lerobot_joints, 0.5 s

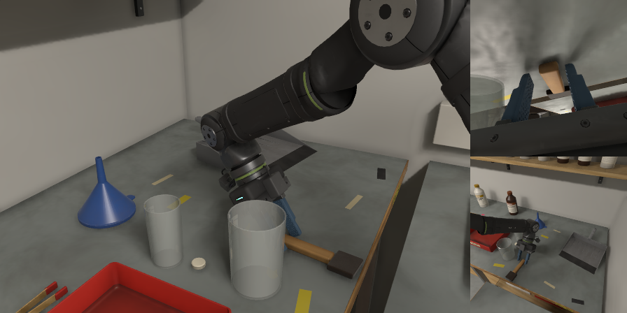R joints -18 56 63 -12 94 -18, 554 131 18, -44 -36 -82, 63 -78 0, 45. Camera -9 381 457, 88 -24 -42, -28 -96 -1
{"j1.pos": -18.5, "j2.pos": 56.0, "j3.pos": 62.7, "j4.pos": -11.7, "j5.pos": 94.3, "j6.pos": -18.0, "grip.pos": 41}

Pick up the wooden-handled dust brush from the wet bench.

{"j1.pos": -18.3, "j2.pos": 56.0, "j3.pos": 63.1, "j4.pos": -11.8, "j5.pos": 94.0, "j6.pos": -18.1, "grip.pos": 4}
